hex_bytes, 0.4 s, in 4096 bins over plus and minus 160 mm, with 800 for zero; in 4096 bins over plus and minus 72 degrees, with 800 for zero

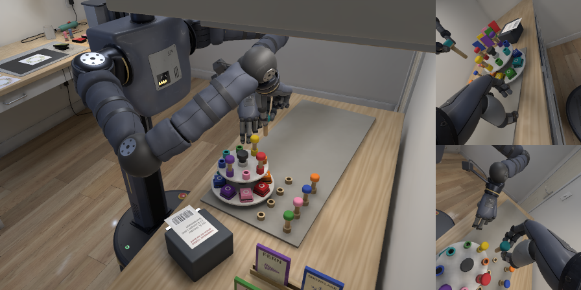R 112 448 753, 2 100 4, 45 -4 89, 15, tips 14 31 124, 25 64 125, 6 59 124, -10 43 56, -22 42 51. L 64 604 909, 0 100 0, -1 0 100, 41, tips 16 -19 124, 23 -74 125, 6 -75 125, -10 -41 66, -22 -38 59. Base. Camera 1479, -2 58 82, 100 4 0

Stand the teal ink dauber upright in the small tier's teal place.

B416C58007FB803801FF2800800800800800800800800800800800800800800800800800800800800800932800800800800800800800800800800800800800800800800800800
